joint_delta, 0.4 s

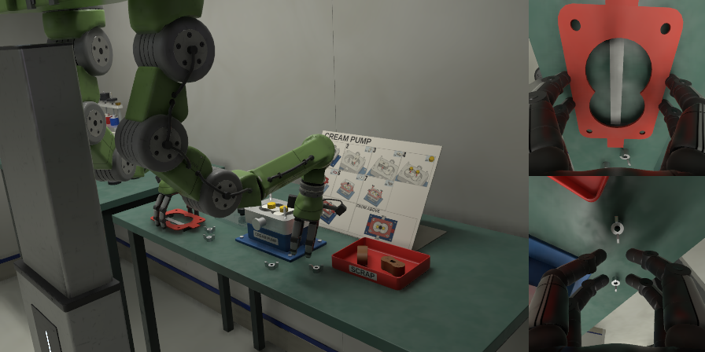R joints 2 -24 55 68 140 133 -83, 411 -172 914, -11 15 -98, -83 -56 0, 22, tips 18 -19 146, 18 19 146, -18 19 147, -18 -19 147. L joints 30 -20 50 63 143 113 -68, 395 380 871, 0 0 -100, 100 0 0, 110, tips 18 65 148, 18 -62 148, -18 -62 148, -18 64 147. Torso joints 844. Base. Camera -444 -1004 1465, 64 71 -29, 73 -68 -7

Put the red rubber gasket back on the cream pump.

R504498482505511469503499t500500500i500500500m500500500r500500500 L501492517506488522488485t500483502i500528501m500529501r500469501 B500500500
